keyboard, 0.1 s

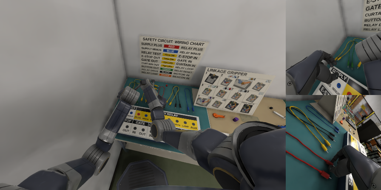R 134 692 433, -1 100 -6, 96 -1 -27, 1, tips 15 35 124, 16 58 126, 6 44 71, -10 40 63, -21 39 56. L -86 552 406, 19 97 18, 69 0 -72, 24, tips 15 -28 124, 24 -67 125, 7 -67 125, -10 -40 67, -21 -39 60. Base. Head -11 52. Camera 707, 0 78 62, 100 0 0

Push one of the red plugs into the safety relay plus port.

R> r8 i1 x1 ring 0 0 -1 L> a12 r7 s6 x1
